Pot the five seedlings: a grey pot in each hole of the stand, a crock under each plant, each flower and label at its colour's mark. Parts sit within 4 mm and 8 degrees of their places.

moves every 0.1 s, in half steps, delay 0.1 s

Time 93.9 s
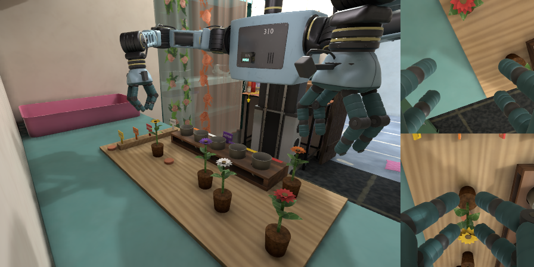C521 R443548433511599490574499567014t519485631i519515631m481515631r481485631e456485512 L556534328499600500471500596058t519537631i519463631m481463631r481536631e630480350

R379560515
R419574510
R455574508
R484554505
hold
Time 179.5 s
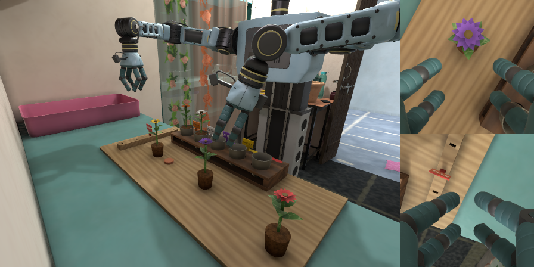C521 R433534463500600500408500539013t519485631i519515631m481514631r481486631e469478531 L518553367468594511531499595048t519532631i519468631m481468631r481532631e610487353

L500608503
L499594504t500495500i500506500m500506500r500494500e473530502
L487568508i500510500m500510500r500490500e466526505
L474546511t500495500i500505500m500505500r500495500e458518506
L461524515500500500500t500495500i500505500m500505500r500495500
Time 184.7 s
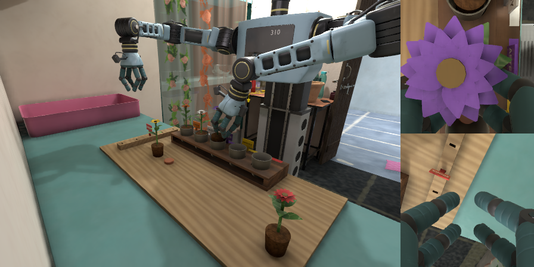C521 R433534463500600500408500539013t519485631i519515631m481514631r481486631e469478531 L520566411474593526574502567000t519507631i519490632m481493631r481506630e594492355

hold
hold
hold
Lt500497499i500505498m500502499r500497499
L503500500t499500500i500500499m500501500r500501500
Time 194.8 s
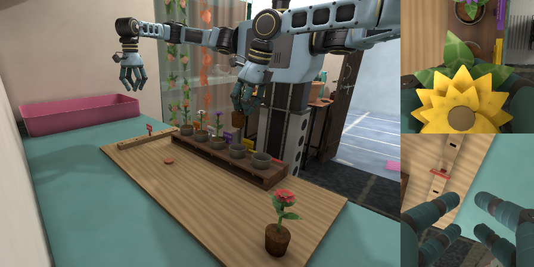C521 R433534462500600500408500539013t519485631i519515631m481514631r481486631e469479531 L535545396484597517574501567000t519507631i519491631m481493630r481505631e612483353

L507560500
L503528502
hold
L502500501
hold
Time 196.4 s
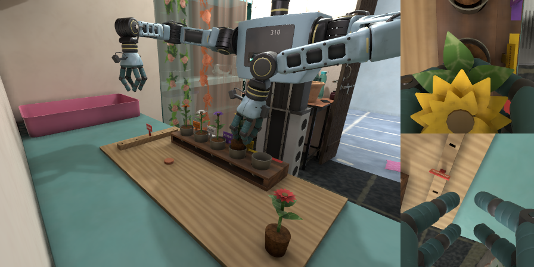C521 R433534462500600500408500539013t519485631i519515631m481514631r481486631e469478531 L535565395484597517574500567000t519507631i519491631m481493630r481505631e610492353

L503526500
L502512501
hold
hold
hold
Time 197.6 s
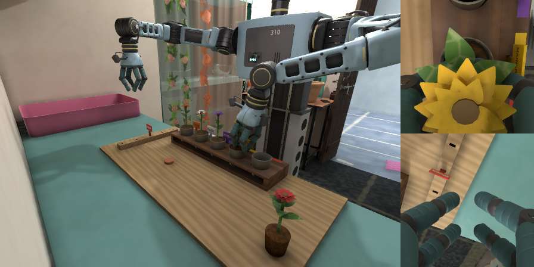C521 R433534463500600500408500539013t519485631i519515631m481514631r481486631e469478531 L535569395484597517574500567014t519514632i519484631m481487631r481512631e609493353

Lt500503500m500495500r500506500
hold
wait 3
Rt500497501i500502501m500503501r500497501
Rt500485504i500515504m500515504r500485504
Rt500469504i500533504m500533504r500467504
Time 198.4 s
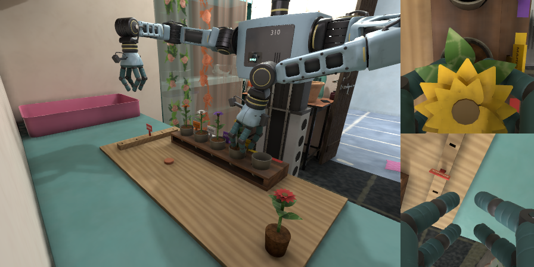C521 R433534463500600500408500539015t519484632i519515632m481515631r481485631e469478531 L535569395484597517574500567024t519520631i519480631m481480631r481520631e609493353

Rt500457500i500542501m500544501r500457501
Rt500465497i500540496m500539497r500460497
Rt500476495m500526495
Rt500489497i500514496
Rm500506498
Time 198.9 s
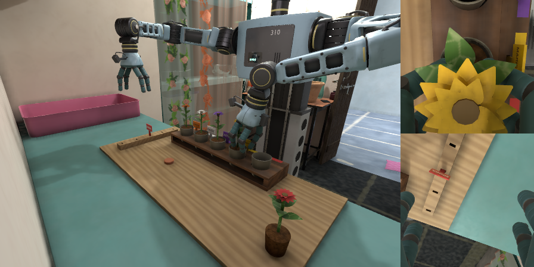C521 R433534463500600500408500539109t519437632i519562632m481562632r481437633e469478531 L535569395484597517574500567024t519520631i519480631m481480631r481520631e609493353

Rr500498499
R510508490t500512500i500488500m500488500r500511499 L506498495t500512500i500489500m500489500r500512500
R524522468500498500500i500488500 L514494488i500488500m500488500e513490500
R544544443t500511500i500489500m500488500r500511500 L520486480
R563562414502496501500t500510499i500490499m500489499r500510499 L525480474
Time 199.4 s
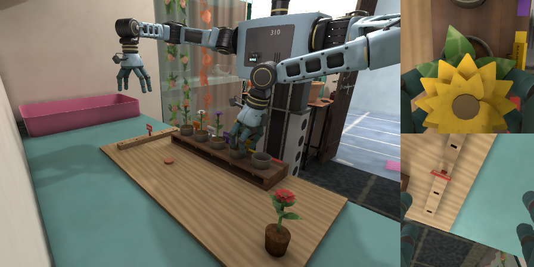C521 R435537460500600500408500538095t519445632i519556632m481556631r481444631e468478528 L536568394484597517574500567042t519530632i519471632m481471631r481529631e611492353

R576576400500496500500t500511498i500489499m500489498r500511499 L526466472
R582582389499494502500t500511494i500489495m500488493r500511496 L526448472
R585584389t500514486i500488488m500486486r500512488 L523426477
R586586387497494500500t500516483i500483482m500484483r500518482e494522390 L516406485
R585586389t500514485i500485484m500486485r500515484e501528383 L514404475500490497500
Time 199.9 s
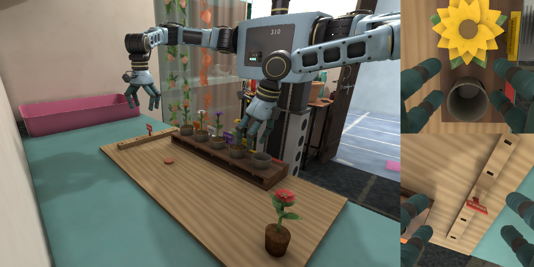C521 R450553439500600501407499536061t519462623i519540625m481538623r481459625e465482509 L541558389483597517574501567048t519532631i519468631m481468631r481532631e621488353

R585586389497494500500t500510490i500488488m500490489r500512488e510532377 L515418454499476494500
R585586389497494500500t500508495i500491493m500491494r500509493 L521442420498456489500
R582584389497494500500t500501500i500498499m500499499r500502499 L528458391498440486500
R576576400t500502499i500496498m500496498r500505498 L534466370495430484500e538488509
R563562417497496500500t500502499i500498498m500498499r500501498 L535468361495424484500e527488508
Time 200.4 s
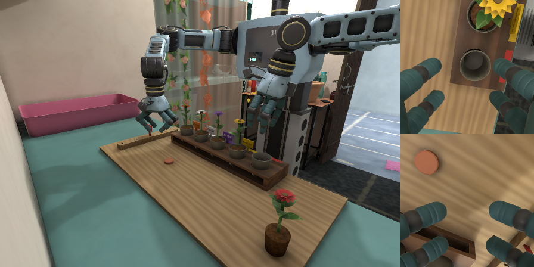C521 R467571415500600501405500532033t519476610i519525611m481525611r481475611e469490484 L545544375485598513555498583048t519532631i519468631m481468631r481532631e629484355

R545542444t500502499i500499498 L535468358493422482500e516490505
R525522471t500502500i500498499m500498500r500502499 L534470360493422482500e506492502
Rt500501500m500499500 L535470361493424482500e493488500
Rr500502500 L534470363493424482500
L530472377495432484500
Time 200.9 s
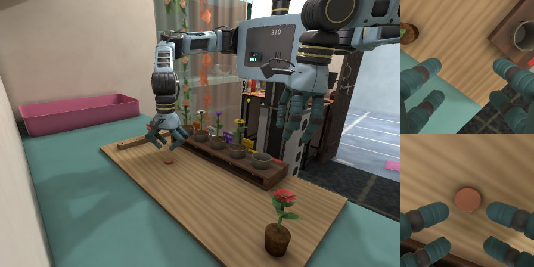C521 R474578406500600501405500531028t519478609i519522609m481522610r481478609e473494477 L552538345493600504503496600048t519532631i519468631m481468631r481532631e631482356

L525478398495444486500
L516484432494462491500
L509490464496478495500
L504494488
hold
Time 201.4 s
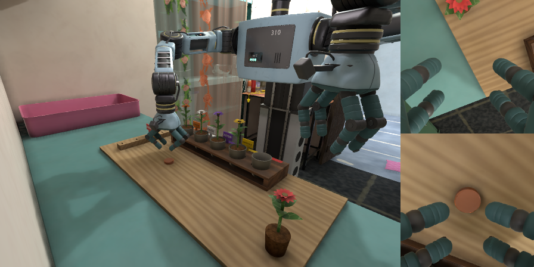C521 R474578405500600500405500531027t519478609i519522609m481522609r481478609e472494477 L556535327500600501471499596048t519532631i519468631m481468631r481532631e628481355

hold
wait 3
R499498504 L499500504
hold
hold
L498498503
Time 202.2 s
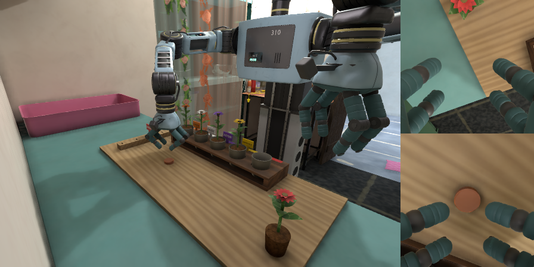C521 R474578406500600500405500531027t519478609i519522609m481522609r481478609e472494477 L556535327500600501471499596048t519532631i519468631m481468631r481532631e628481355

R500500503
hold
hold
R500522503
R500544503
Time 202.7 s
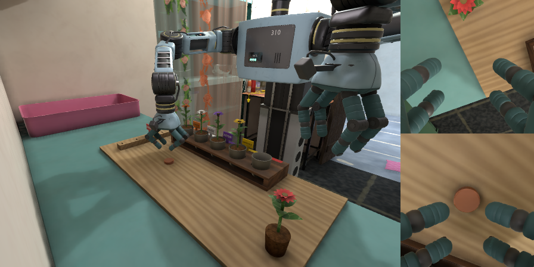C521 R474579406500600500405500531027t519478609i519522609m481522609r481478609e472494477 L556535327500600501471499596048t519532631i519468631m481468631r481532631e628481355

R500562503
R500564503
R499558502
R500550503
R499532504 L502498504
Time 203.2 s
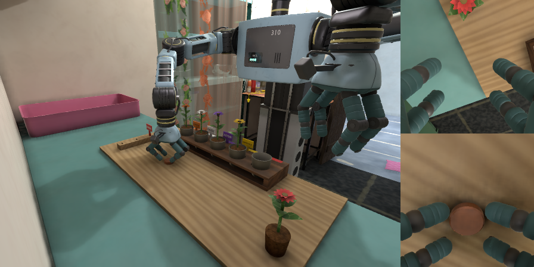C521 R474591406500600501405500531027t519478609i519522609m481522609r481478609e475501474 L556535327500600501471499596048t519532631i519468631m481468631r481532631e628481355

hold
R500504503
Rt500505500i500495500m500495500r500505500
hold
Rt500505500i500495500m500495500r500505500
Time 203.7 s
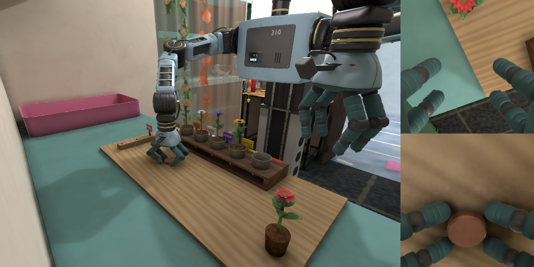C521 R474593406500600500405500531021t519482609i519519609m481519609r481481609e475502474 L556535327500600501471499596048t519532631i519468631m481468631r481532631e628481355

Rt500505500i500495500m500495500r500505500
Rt500504500i500495500m500495500r500505500
Rt500500501i500499500m500499500r500501500
Rt500500499i500498499m500498499r500502499
Rt500500499r500502498
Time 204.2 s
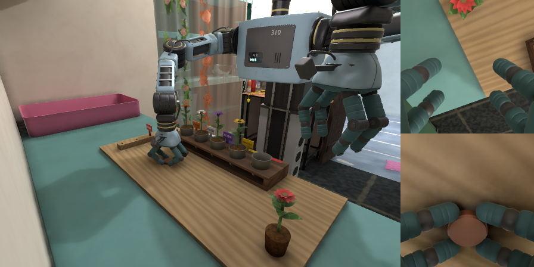C521 R474593406500600500405500531013t519486609i519515609m481515609r481485609e475502474 L556535327500600501471499596048t519532631i519468631m481468631r481532631e628481355

hold
hold
R500472503
R500440503
R499396502r500501500
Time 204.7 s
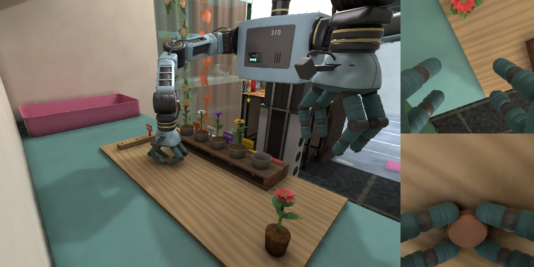C521 R474590406500600500405500531012t519486608i519515608m481515608r481485608e475500475 L556535327500600501471499596048t519532631i519468631m481468631r481532631e628481355

R500368503
R503348502
R507342500502498501500e491418516
R526346495502494501500
R550356488503490500500r500501499
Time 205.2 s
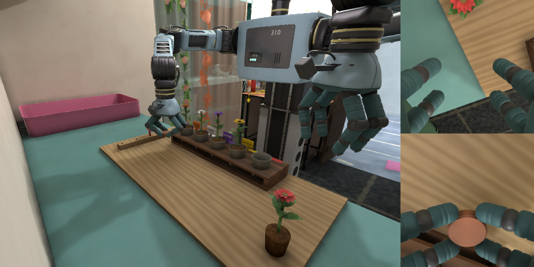C521 R475561405499600499405499530012t519486608i519514608m481515608r481485608e471485479 L556535327500600501471499596048t519532631i519468631m481468631r481532631e628481355

R585384477501484498500
R613414468501478498500
R636450460501472498500
R647474456501470498500
R651492457501468498500
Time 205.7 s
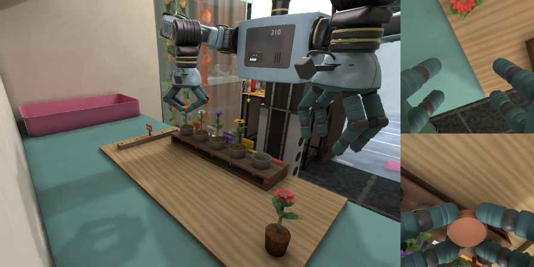C521 R497544398499600500401499514012t519486608i519514608m481515608r481485608e477477471 L556535327500600501471499596048t519532631i519468631m481468631r481532631e628481355

R651498457501468498500
R651500457500468500500
R651502457498470499500i500499499
R649514455498470499500e592512425
R643530458498470499500
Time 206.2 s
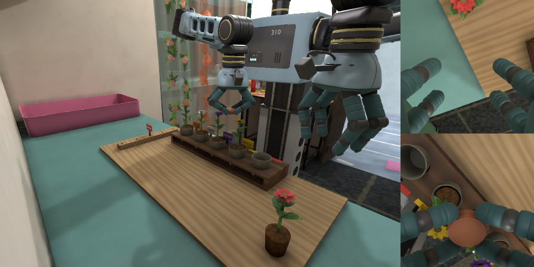C521 R529544388499600501400499492012t519486608i519514608m481515608r481485608e493478454 L556535327500600501471500596048t519532631i519468631m481468631r481532631e628481355

R619562465498476499500
R589592475498482499500
R550618488497490498500
R522626494
R504612501496498499500m500499499
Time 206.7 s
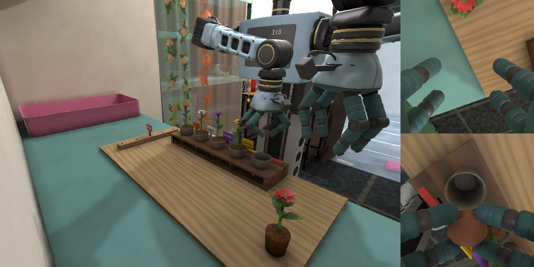C521 R547563382500600501402500479012t519486608i519514608m481515608r481485608e507489445 L556535327500600501471499596048t519532631i519468631m481468631r481532631e628481355

R500586503
R498550503
R498524503
hold
hold
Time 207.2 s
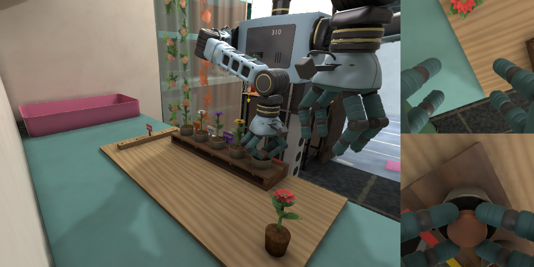C521 R547574382500600500402500479012t519486608i519514608m481514608r481485608e509495445 L556535327500600501471499596048t519532631i519468631m481468631r481532631e628481355

hold
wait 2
Ri500500501m500500501r500500501
Rt500498500i500502500m500502500r500498500
Rt500495500i500504500m500504500r500496500
Rt500496500
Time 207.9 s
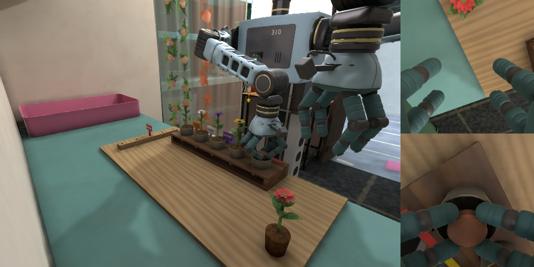C521 R546574382500600500402500479014t519485608i519515608m481515608r481484609e509495445 L556535327500600501471499596048t519532631i519468631m481468631r481532631e628481355

Rt500497500i500503500
Ri500502500m500502500r500498500
Rt500499501i500502501m500502501
Rt500499501r500499501
hold
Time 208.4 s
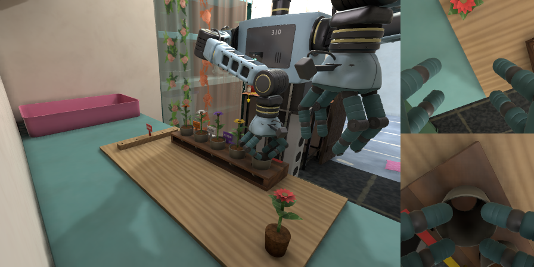C521 R546574382500600500402500479023t519481609i519519609m481520609r481481609e509495445 L556535327500600501471499596048t519532631i519468631m481468631r481532631e628481355

hold
R500490503
R502484501t500494501i500506501m500505501r500494501
R502484501t500483510i500518511m500518511r500482511
Rt500482512i500515511m500516511r500484511
Ri500513509m500513509r500486509
Ri500507505m500508505r500493505
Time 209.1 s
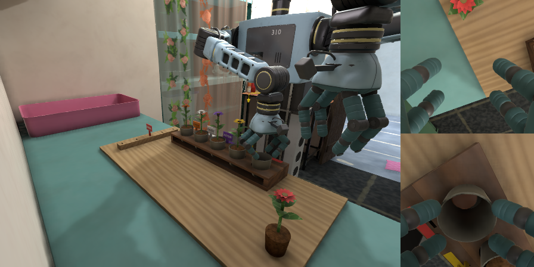C521 R547572382500600500402500479052t519465619i519533618m481533618r481467618e509494445 L556535327500600501471499596048t519532631i519468631m481468631r481532631e628481355

Ri500504502m500504502r500496502
R500500503
R500518503
R500534503t500507495i500492493m500491493r500509493
R500532503t500513489i500488489m500487489r500513489
